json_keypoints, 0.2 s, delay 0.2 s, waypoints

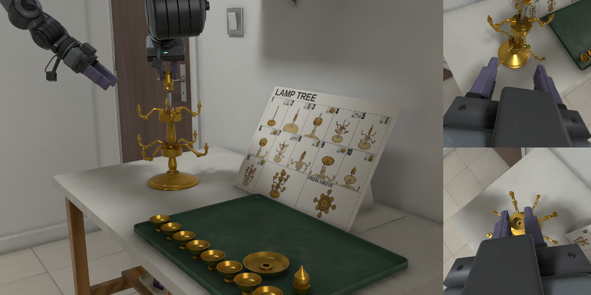R 418 183 310, 47 48 -74, 71 -70 0, 24. L 315 313 289, 47 -60 -64, -79 -62 0, 60. Base. Camera -497 -855 450, 71 66 -25, 67 -74 -2
{"right": {"points": [361.3, 126.0, 398.6, 402.1, 198.9, 309.6, 433.7, 167.8, 309.7]}, "left": {"points": [258.4, 385.3, 366.4, 284.0, 288.5, 289.0, 346.8, 338.1, 289.2]}, "base": [0.0, 0.0, 0.000]}

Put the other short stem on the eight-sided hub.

{"right": {"points": [361.0, 126.2, 394.6, 410.8, 190.5, 305.8, 425.1, 176.2, 305.7]}, "left": {"points": [258.5, 385.0, 366.3, 284.0, 288.3, 288.9, 346.9, 337.8, 289.2]}, "base": [0.1, 0.7, 0.000]}
